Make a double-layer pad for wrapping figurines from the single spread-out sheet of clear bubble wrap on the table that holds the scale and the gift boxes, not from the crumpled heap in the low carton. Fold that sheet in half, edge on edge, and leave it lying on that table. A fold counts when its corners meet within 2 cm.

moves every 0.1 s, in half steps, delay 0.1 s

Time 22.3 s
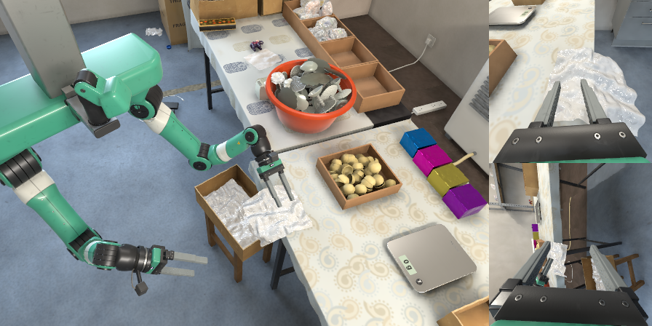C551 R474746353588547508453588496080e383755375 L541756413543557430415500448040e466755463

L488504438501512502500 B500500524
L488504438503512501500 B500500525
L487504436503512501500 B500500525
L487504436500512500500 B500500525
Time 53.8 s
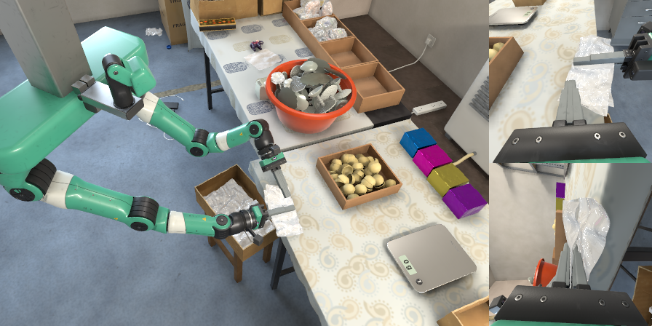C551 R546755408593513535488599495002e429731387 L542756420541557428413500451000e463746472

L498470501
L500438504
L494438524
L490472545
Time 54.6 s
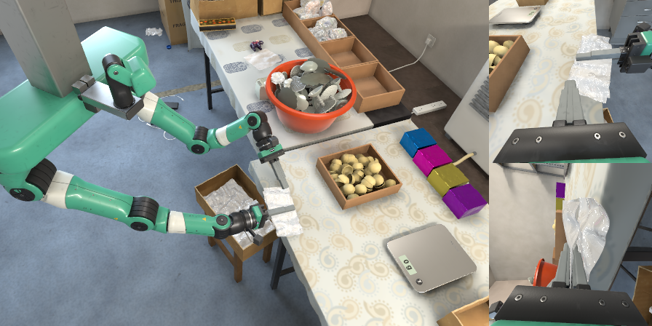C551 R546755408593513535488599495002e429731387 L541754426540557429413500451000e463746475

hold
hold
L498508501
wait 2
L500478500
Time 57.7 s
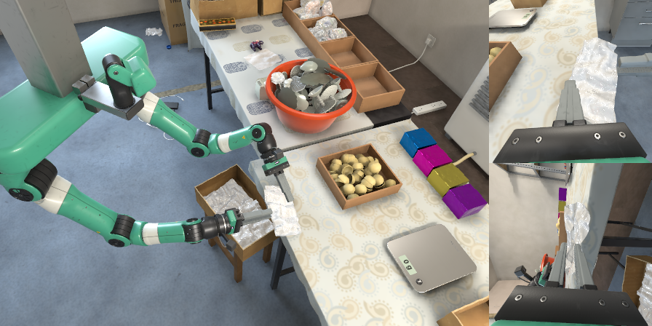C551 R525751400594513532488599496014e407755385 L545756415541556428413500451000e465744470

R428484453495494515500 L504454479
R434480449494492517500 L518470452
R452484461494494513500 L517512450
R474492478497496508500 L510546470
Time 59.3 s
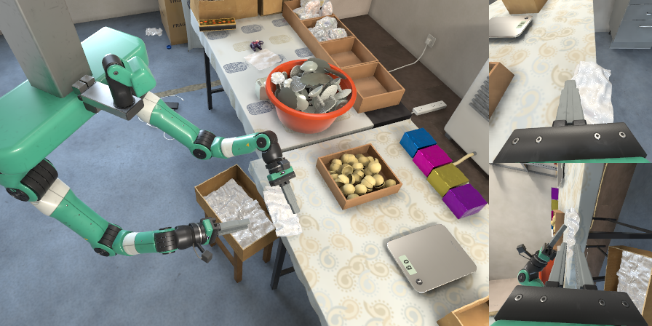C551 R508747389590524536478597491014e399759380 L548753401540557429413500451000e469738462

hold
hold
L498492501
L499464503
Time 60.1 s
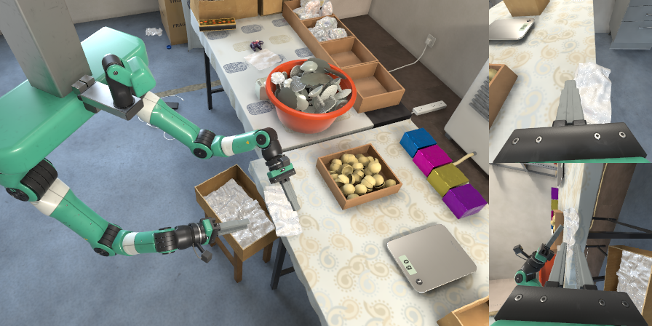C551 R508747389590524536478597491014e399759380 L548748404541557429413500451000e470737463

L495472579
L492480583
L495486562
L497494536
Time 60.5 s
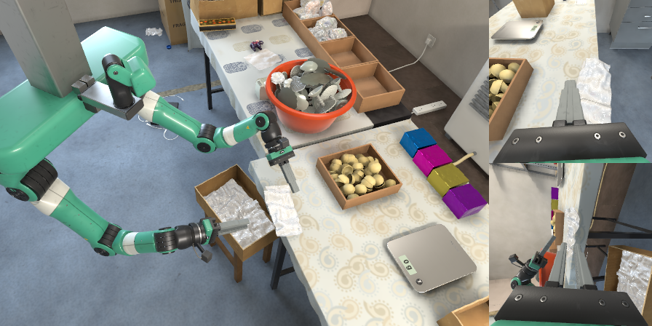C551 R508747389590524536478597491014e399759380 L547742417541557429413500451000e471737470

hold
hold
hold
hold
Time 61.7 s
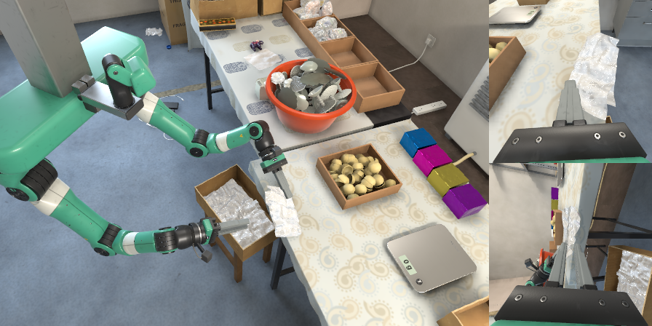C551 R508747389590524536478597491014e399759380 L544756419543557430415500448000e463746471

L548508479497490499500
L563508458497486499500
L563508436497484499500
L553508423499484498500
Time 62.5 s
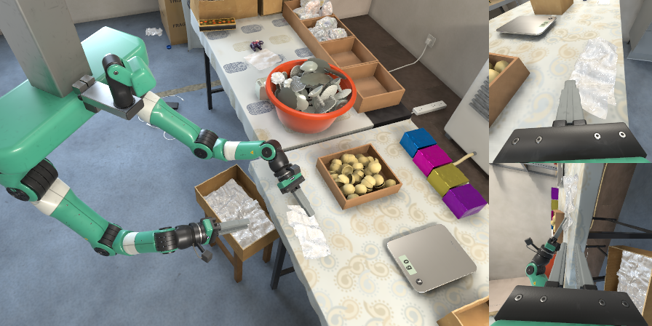C551 R508747389590524536478597491014e399759380 L562756400555551435424500435000e470735460

L526508408497486497500
L520508410497488497500
L511508435
L501508465500496500500
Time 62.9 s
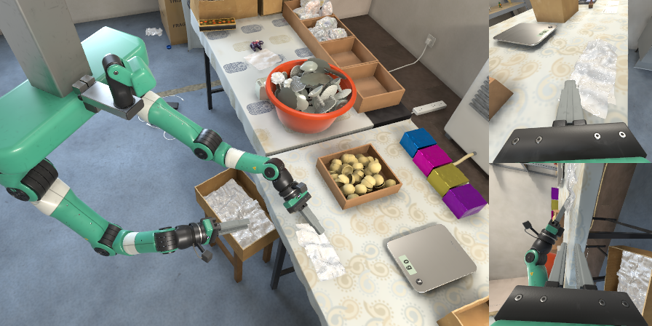C551 R508747389590524536478597491014e399759380 L567756384562548438429500430000e473724450

hold
hold
hold
L490480506
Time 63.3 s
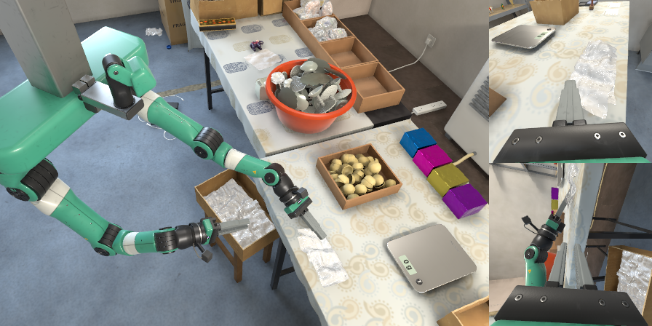C551 R508747389590524536478597491014e399759380 L568756381563547438430500429000e474719447

L482450514
L475424525501500502500
L462418541504504505500
L449420555507508506500
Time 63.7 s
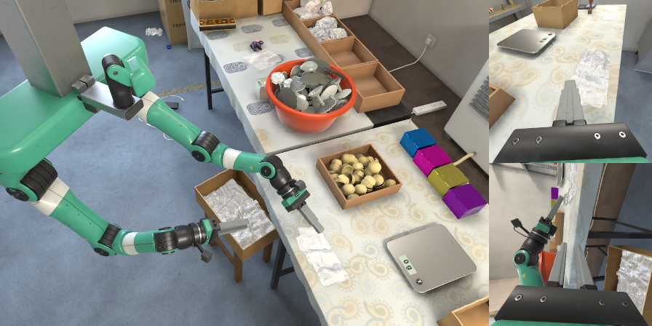C551 R507747389590524536478597491014e399759380 L564747384562548438430500429000e472725448

L435426565509510507500
L429432569509512507500
L427436570510512509500
L434446561507512508500
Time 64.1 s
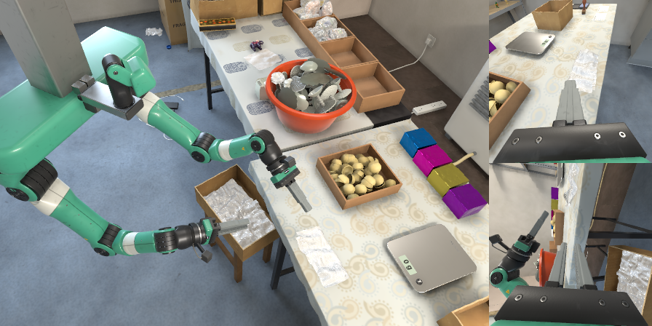C551 R508747389590524536478597491014e399759380 L552734395557554438426501433000e470732453

R500500500 L457466539
hold
hold
hold
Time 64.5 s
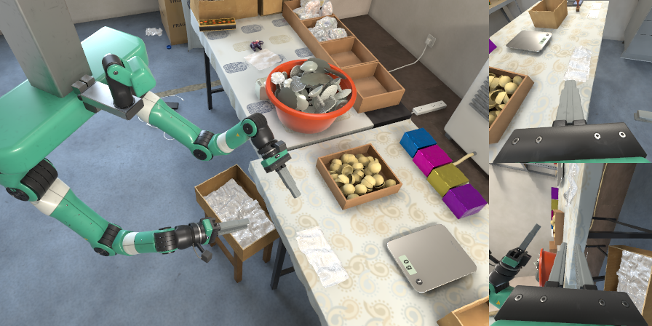C551 R507747389590524536478597491014e399759380 L545728402553557437423500436000e471733456

hold
R500500500500500500540 L500500500501500502540
R500500500500500500540 L500500500501500502540
R500500500500500500540 L500500500500500500540
R500500500500500500540 L500500500500500500540
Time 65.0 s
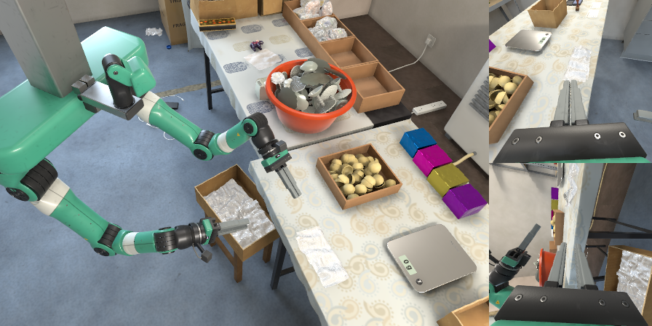C551 R507747389590524536478597491023e399759380 L545728402552557437423500436009e471732456

R500500500500500500540 L500500500500500500540
R500500500500500500528 L500500500500500500540
L500500500500500500528
hold
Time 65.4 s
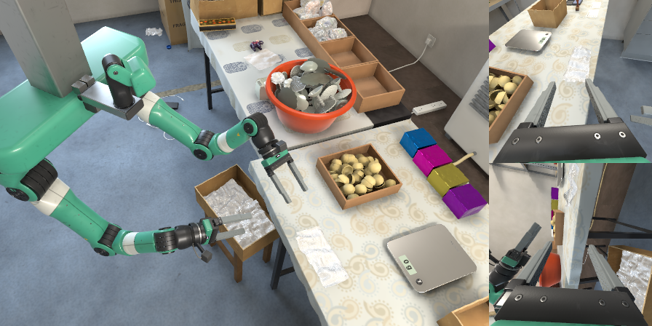C551 R507747389590524536478597491079e399759380 L545728402552557437423500436067e471732456

hold
hold
hold
hold
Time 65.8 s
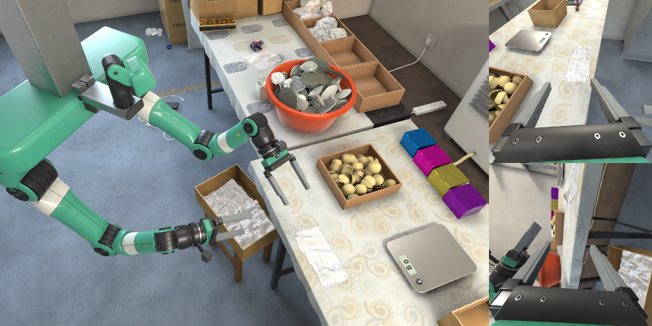C551 R508747389590524536478597491080e399759380 L545728402552557437423500436080e471732456

hold
hold
hold
hold
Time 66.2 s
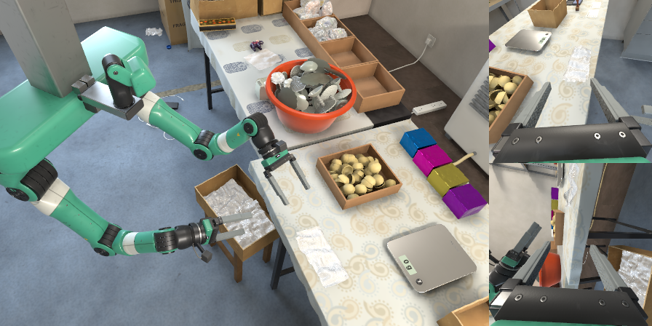C551 R508747389590524536478597491080e399759380 L545728402552557437423500436080e471732456

done
